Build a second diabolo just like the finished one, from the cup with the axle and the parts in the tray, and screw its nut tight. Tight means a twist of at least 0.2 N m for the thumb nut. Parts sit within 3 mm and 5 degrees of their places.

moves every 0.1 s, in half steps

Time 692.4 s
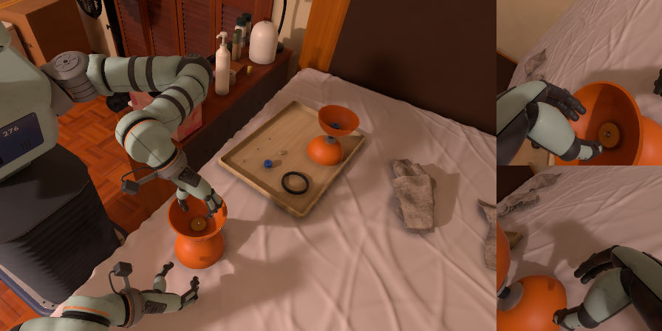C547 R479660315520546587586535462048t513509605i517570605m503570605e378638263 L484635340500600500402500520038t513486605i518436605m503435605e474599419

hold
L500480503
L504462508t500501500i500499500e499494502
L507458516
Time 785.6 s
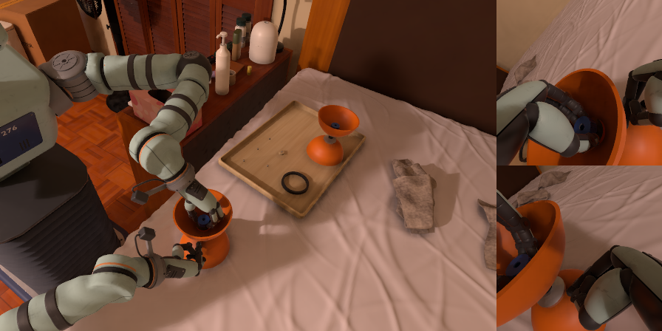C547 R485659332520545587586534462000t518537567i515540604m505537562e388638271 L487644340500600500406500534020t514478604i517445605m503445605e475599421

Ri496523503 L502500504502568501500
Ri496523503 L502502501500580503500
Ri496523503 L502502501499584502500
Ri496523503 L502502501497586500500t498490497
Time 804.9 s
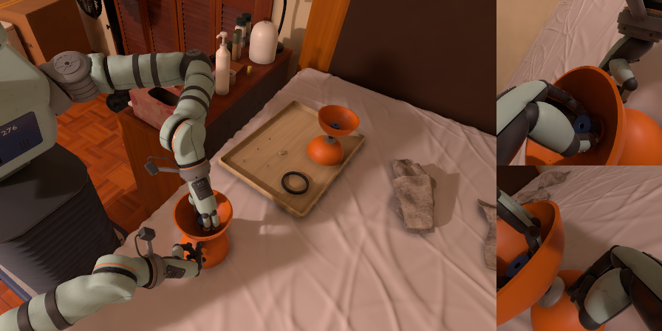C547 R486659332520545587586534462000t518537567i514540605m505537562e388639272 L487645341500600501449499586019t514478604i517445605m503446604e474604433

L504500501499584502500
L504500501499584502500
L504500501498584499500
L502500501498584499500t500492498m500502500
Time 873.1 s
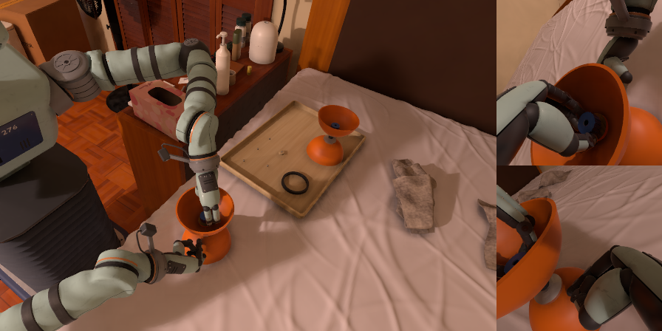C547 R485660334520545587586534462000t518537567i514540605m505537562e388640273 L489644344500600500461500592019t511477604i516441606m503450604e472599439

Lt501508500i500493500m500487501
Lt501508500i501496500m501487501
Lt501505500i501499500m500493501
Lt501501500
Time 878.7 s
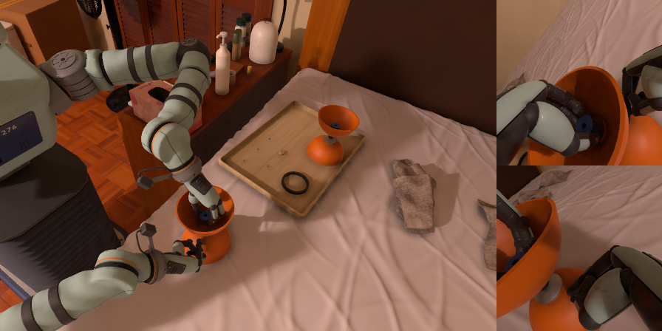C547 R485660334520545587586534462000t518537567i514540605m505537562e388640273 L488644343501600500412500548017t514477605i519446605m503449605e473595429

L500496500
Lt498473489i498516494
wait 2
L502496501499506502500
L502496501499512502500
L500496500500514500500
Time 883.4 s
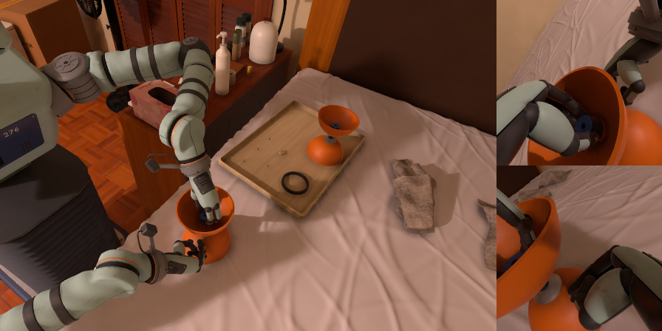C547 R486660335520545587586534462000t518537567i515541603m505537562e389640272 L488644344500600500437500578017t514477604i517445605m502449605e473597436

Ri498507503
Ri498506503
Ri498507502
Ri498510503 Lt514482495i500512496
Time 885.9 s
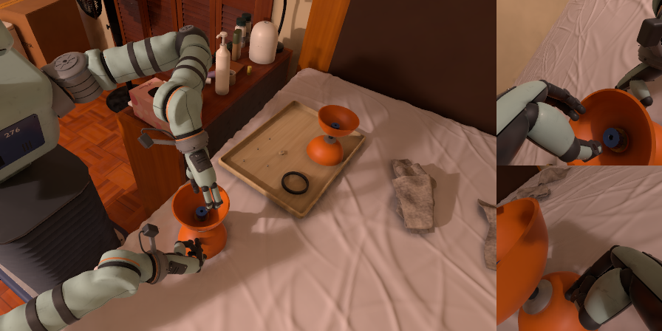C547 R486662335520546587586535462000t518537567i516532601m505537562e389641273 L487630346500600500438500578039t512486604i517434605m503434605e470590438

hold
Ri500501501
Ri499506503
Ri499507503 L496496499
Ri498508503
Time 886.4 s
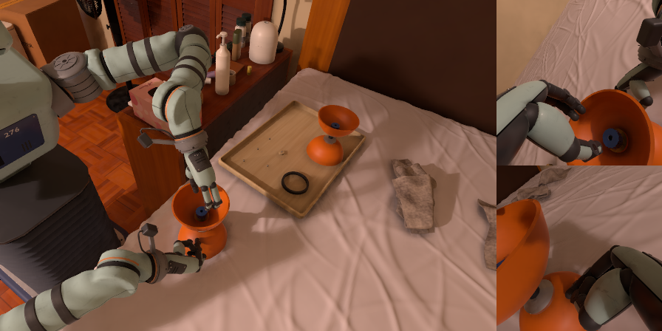C547 R485661335520546587586535462000t518536568i515535603m505537562e389641272 L486630346500600500438500578040t512486604i517434605m503434605e470590438

Ri499507503
Ri498507503 Lt500501500
R498492499i498508503 L499490504500498500500t500502500i500499500m500499500
R497480495i499507502 L499478510t500501500
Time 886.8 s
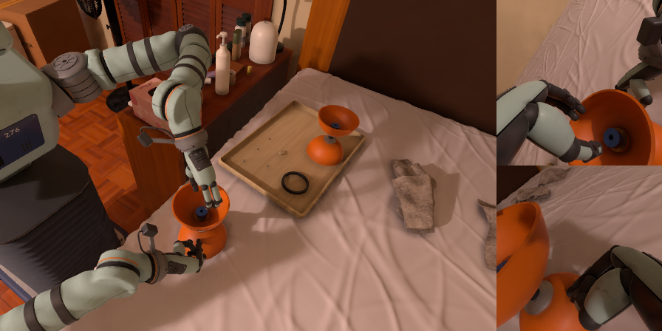C547 R486661335520546587586535462000t518537567i515538604m505537562e389640272 L486629346500600500437500578040t512487604i517434605m503434605e470590439

R494478479i499506502 L501466517500496500500t500505500i500495500m500495500
R491482461i500499500 L502460525500494500500t500501500i500499500m500499500
R484484442 L502460538500490500500t501506500i500494500m500494500
R474486426 L504464554500488500500t501501500i500499500m500499500
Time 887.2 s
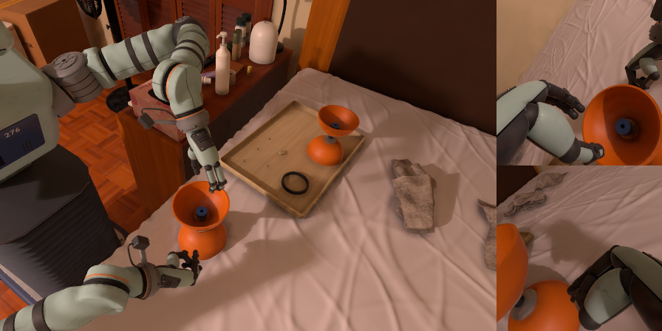C547 R483657324520546587586535462000t518537567i514541605m505537562e385638268 L488621354500600500433500574048t513491604i518430605m503430605e468587443

R468484423 L505468565500486500500t500506500i500494500m500494500
R464480431 L506474570502486501500t500503500i500499500m500499500
R460476439 L507482572503486500500t500506500i500494500m500494500
R458472444 L509490570503486500500i500497500m500499500
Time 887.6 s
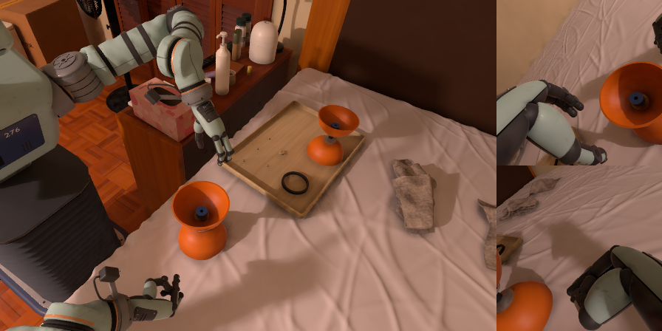C547 R477654311520546587586534462000t518537567i514541605m505537562e375635259 L489617367500600500426500567055t513495605i518427605m503427605e462585456

R456468447 L510496572502484501500t500506500i500494500m500494500
R450464450 L512498573500484500500m500499500
R449462454 L510498569500484500500t500505500i500494500m500493500
R451464461 L509498560502486501500t500505500i500494500m500498500
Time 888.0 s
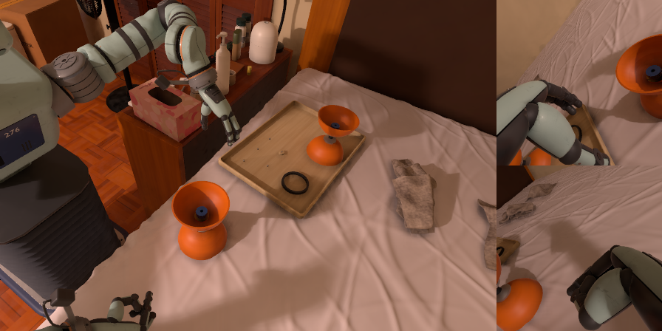C547 R466646299520546586586534461000t518537567i514541605m505537562e364630252 L492616383500600499418500558066t513501605i518421606m503423605e453586468

R458470472 L507498548502488501500t500505500i500495500m500493500
R469478481 L506496536501492498500t500508499i500493499m500490500
R482486490 L503496521501496498500
Li500496499
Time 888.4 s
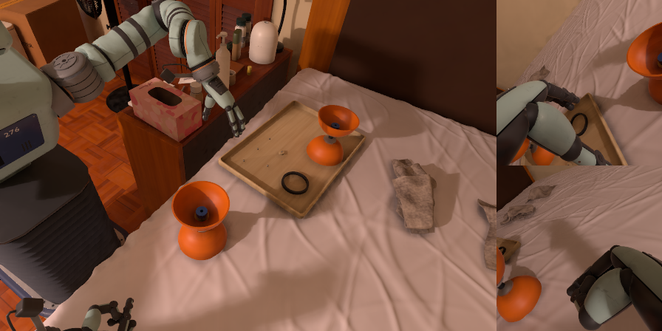C547 R459642294520546587586535462000t518537567i514541605m505537562e357628249 L493616391500600500415500553081t512509604i518412604m503411606e449586472

R497496500
Lt500501500
hold
Rt500500503i500504501m500500501
Rt499497518i499515503m500502513
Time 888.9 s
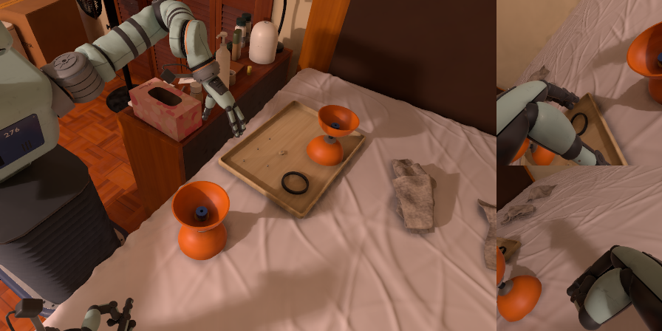C547 R459642294520546587586535462000t518537568i514541605m505537562e357627249 L493616391500600500415500553081t512511603i518411604m503411606e449586472

Rt497481534i500533503m499517533
Rt496461534i502541500m498536541
Rt496458521i503531498m499545530
Rt498469505i504516497m500535512
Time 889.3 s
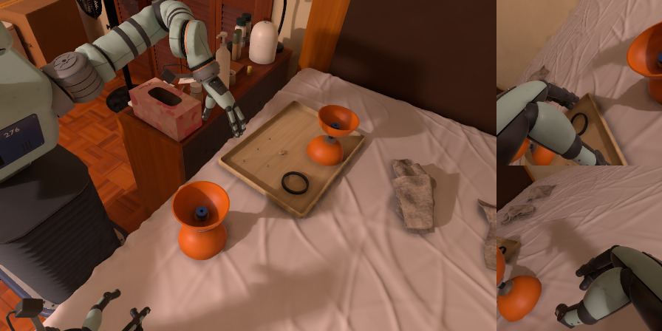C547 R460642294520546587586535462053t514507606i515579607m503566604e357627249 L494616391500600500415500553081t512511603i518411604m503411606e449586472

Rt499483498i502510498m500518502
Rm500512499
Rm500508500
hold
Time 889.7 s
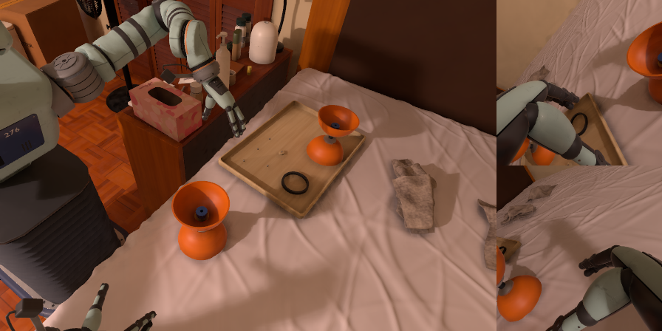C547 R459642294520546587586535462080t513490604i517588605m503587605e357627249 L493616391500600500415500553081t512511603i518411604m503411606e449586472

Rt500499500
hold
hold
hold
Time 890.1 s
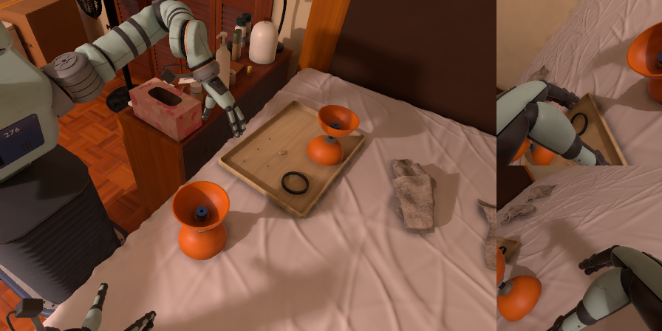C547 R459642294520546587586535462080t513489603i517588605m503589605e357627249 L493616391500600500415500553081t512511603i518411604m503411606e449586472

hold
hold
hold
hold
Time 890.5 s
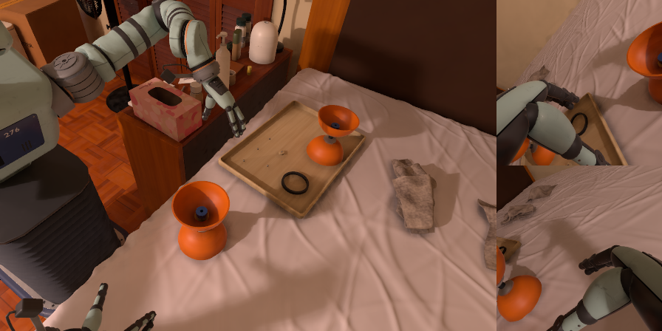C547 R459642294520546587586535462080t513490603i517588605m503589605e357627249 L493616391500600500415500553081t512511603i518411604m503411606e449586472

done
